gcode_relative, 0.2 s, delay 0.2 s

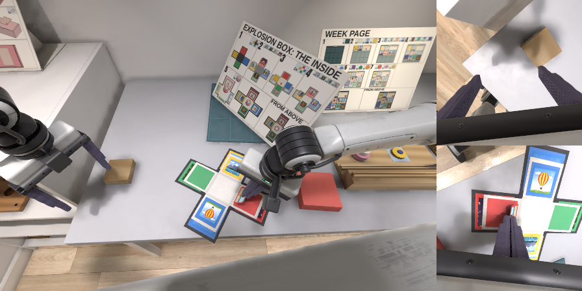R 334 -131 53, 13 17 -98, 61 77 21, 0. L 401 280 118, 0 0 -100, 79 -62 0, 114. Base. Head -10 54. Camera 142 -13 565, 58 -10 -81, -17 -99 0

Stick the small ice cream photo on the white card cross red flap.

T1 G91 G1 X-2.6 Y-2.7 Z-4.5 A0.0 B0.0 C0.0 S0.0
